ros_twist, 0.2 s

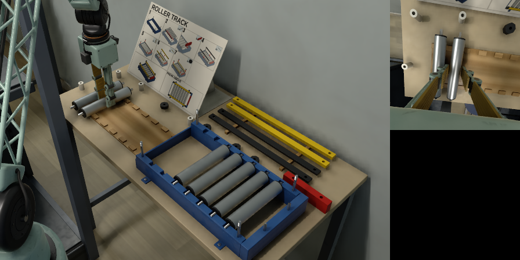R 593 468 46, 0 0 -100, 0 -100 0, 43. Camera -42 -694 990, 52 55 -65, 73 -68 0

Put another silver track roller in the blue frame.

twist: {linear: {x: 0.000, y: -0.001, z: 0.000}, angular: {x: 0.00, y: 0.00, z: 0.00}}
gripper: {position: 0.031}
